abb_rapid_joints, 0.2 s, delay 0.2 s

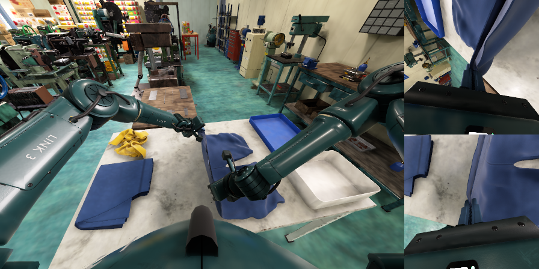R joints 104 24 -136 133 -149 50 107, 352 -49 165, 40 32 -86, 51 -86 -8, 3. L joints 96 3 -145 61 -62 0 -108, 672 -1 166, 58 -47 -66, -12 76 -64, 3. Torso joints 501. Base. Head 0 42. Camera 113 0 636, 74 0 -67, 0 -100 0
T_ROB_R: MoveAbsJ [104.0,23.7,-135.6,132.9,-148.8,49.5,106.6], vmax, fine, tool0;
T_ROB_R: g_MoveTo 3.3;
T_ROB_L: MoveAbsJ [96.1,2.8,-145.3,61.1,-61.8,0.2,-108.5], vmax, fine, tool0;
T_ROB_L: g_MoveTo 3.4;
Set_torso [501.4];
Set_base [0.0,0.0,0.0];
Set_head [-0.1,42.1];

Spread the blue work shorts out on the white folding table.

T_ROB_R: MoveAbsJ [105.3,28.7,-139.0,134.3,-151.3,46.6,104.4], vmax, fine, tool0;
T_ROB_R: g_MoveTo 0.4;
T_ROB_L: MoveAbsJ [93.6,-0.9,-143.8,55.3,-61.5,2.7,-108.2], vmax, fine, tool0;
T_ROB_L: g_MoveTo 0.1;
Set_torso [504.5];
Set_base [-3.2,23.7,0.0];
